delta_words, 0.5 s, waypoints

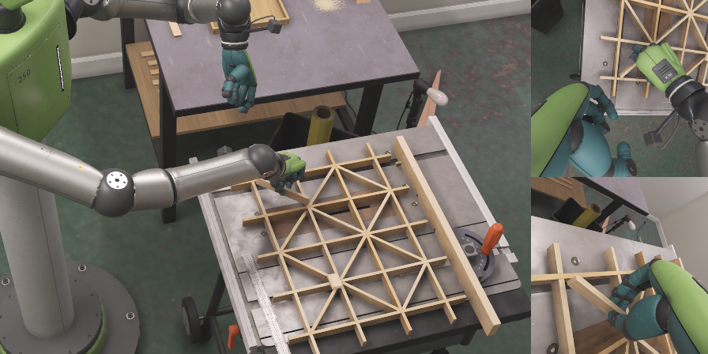R 178 1587 1270, 20 98 -8, 44 -2 90, 2, tips 15 38 124, 24 55 125, 7 55 125, -10 43 56, -22 42 50. L 49 1396 1331, -25 44 -86, -47 -84 -29, 19, tips 17 -23 106, 17 -71 107, 6 -43 74, -10 -40 66, -21 -39 59. Camera 1636, 7 77 63, 100 -8 0

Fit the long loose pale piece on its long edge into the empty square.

R left 2 down 5 away 3 tipaway 1 close 2t501516494i499494498m499492496r500500500l501499500 L right 0 open 1t500500500i500500500m500500500r500500500l500500500
